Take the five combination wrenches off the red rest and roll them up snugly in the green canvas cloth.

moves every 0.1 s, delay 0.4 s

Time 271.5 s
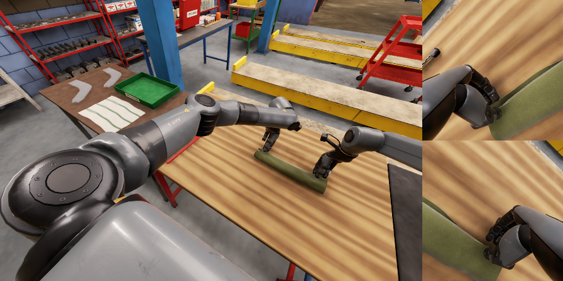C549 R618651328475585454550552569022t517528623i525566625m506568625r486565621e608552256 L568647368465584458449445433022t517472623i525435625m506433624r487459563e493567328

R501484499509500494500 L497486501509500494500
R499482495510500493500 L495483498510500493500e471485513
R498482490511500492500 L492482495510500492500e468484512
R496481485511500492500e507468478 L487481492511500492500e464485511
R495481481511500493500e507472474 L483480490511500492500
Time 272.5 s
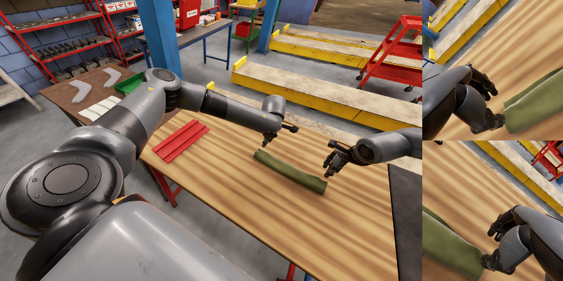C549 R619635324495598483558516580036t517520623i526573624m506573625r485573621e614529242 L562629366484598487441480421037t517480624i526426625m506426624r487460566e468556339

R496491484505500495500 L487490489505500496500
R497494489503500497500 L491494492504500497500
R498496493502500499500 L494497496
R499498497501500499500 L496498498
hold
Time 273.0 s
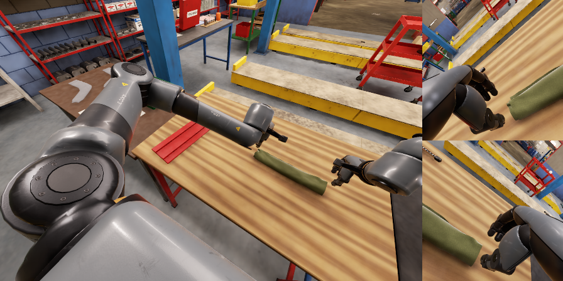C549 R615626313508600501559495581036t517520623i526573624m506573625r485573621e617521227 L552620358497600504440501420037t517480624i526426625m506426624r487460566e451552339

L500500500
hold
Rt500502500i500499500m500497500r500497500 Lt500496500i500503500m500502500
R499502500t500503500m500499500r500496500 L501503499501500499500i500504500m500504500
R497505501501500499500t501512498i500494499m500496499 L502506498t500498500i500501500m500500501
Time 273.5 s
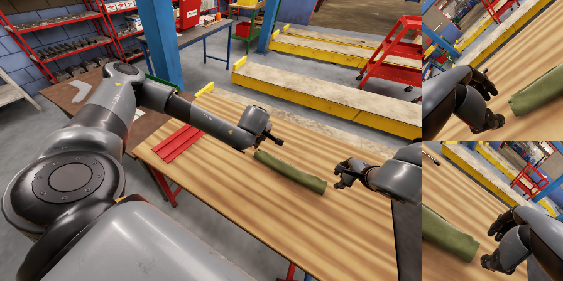C549 R615624310510599504558491581036t517520623i526573624m506573625r485573621e618520222 L549619356499600507440505420037t517480624i526426625m506426624r487460566e446552338

R495508502t500503500i500497500m500497500 L504510497501501499500t500493499i500503499m500502500r500500499
R494511503502500498500t500506499i500497500m500497499 L505512497502501498500t500499500i500501500m500502500r500500501
R493514503502500498500t499497501i500501501m500499500 L506515496503500498500t500497499i500503499m500503499r500501500
R492515504502500498500t500503500i500498500m500499500 L507516495503500498500t500502500i500500501m500501500r500500501
R492517504503500497500t500496501i500500501m500501501 L508517494503501498500
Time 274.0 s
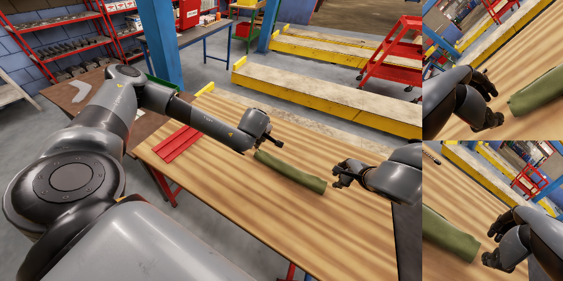C549 R614625311511599504558490581026t517527623i526569624m506570624r485569621e618520223 L550620356500600508440506420031t517477624i526429625m506428625r487460566e447553339

R493517504503501497500 L508518495502501497500t500502501e508512499
R494517503503501498500i500501500 L506519497502500497500
R496517503502500498500 L504518498502500498500i500500499
R497516502502500498500 L503517497502500498500
R498514501502500498500 L503514499502500498500
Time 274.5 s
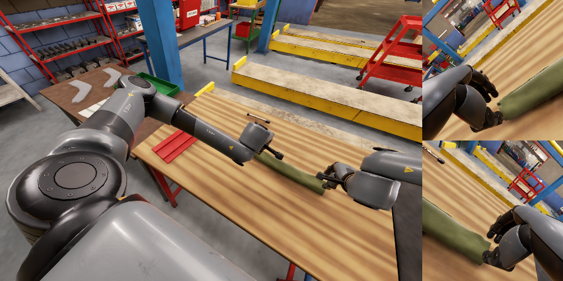C549 R610633313515599508558484580025t517527623i525568625m506569625r485569621e618525229 L554629353504599512440512421028t517475623i526431625m506431624r487460567e450560338

R498511501 L502511499
R499508500501500499500 L502507500501500499500
R499504500 L501504500
hold
hold
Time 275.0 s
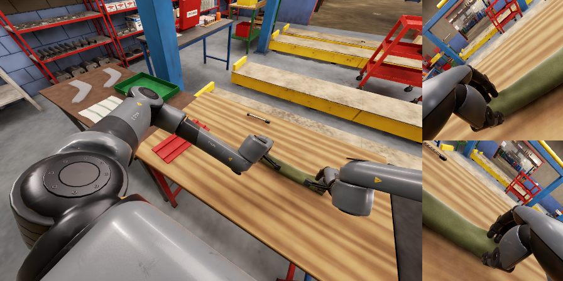C549 R608642314518598512558480579028t517524624i526569625m506569625r485569621e618533235 L556638352507598516440517422028t517476624i526431624m506431624r487460567e453567337

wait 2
R500500500
R500501500 L500501500
R500503500 L500502500
R500505500 L501504500
R500506500 L501505499
R500506500 L500505499
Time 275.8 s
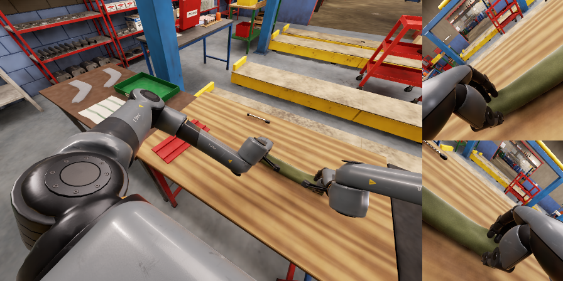C549 R608643315519597512558479579028t517524624i526569625m506569625r485569621e618535236 L557639352508598516440518422029t517476624i526431624m506431624r487460567e453569337

R500505500 L500505500
R500505500 L500505500
R500506500 L499505499
R500506501 L500505499
R500505501 L501505500e504500500
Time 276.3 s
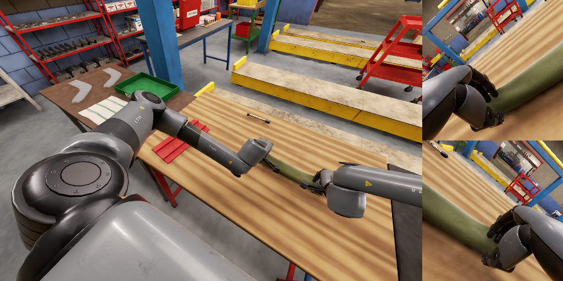C549 R608646315519597512558479579028t517524624i526569625m506569625r485569621e618536237 L557641352508598516440518422029t517476624i526431624m506431624r487460567e454570336

R500505500 L501505500
R500505500 L500505500
R500505500 L500505500501500501500
R500504500 L500504500
R500504500 L500503500500500500500
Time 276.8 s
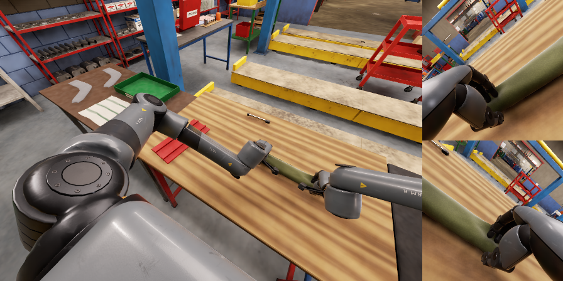C549 R608649315519597512558479579028t517524624i526569625m506569625r485569621e618539239 L557644352508598516440518422029t517476624i526431624m506431624r487460567e455572336

Li500500501
hold
hold
Li500501500
Rm500500499
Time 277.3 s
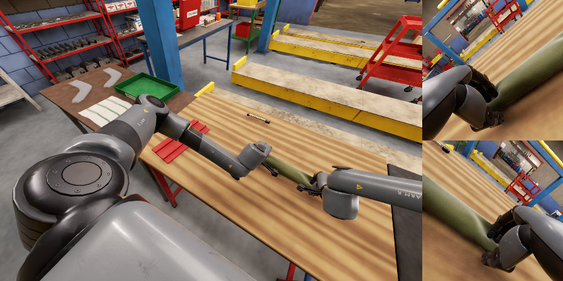C549 R608652315519597513558479579028t517524624i526569625m506569625r485569621e618541240 L557647352507598517440518422029t517476624i526431624m506431624r487460567e456573336

R501501500 L500501500
R501502500 L500502500
R500502500 L500503500
R500503500
Li500500499
Rm500500501 L501503501
hold
